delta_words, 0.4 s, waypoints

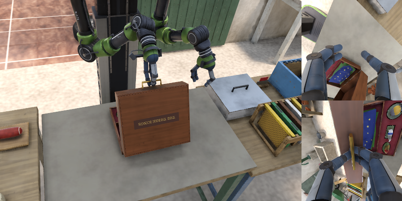R 64 674 774, 14 90 -42, -28 45 85, 0, tips 0 -4 143, 12 4 145, -12 5 145. L 321 796 947, 1 100 -5, 75 -4 -66, 44, tips 0 31 145, 12 -30 146, -12 -30 146. Base. Camera 985, 6 71 70, 100 -9 0

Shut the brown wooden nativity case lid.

R left 14 down 20 away 41 tipnear 3 tipright 1t500508496i500490495m500491496 L right 0 open 1t500499500i500500500m500500500 B500500500
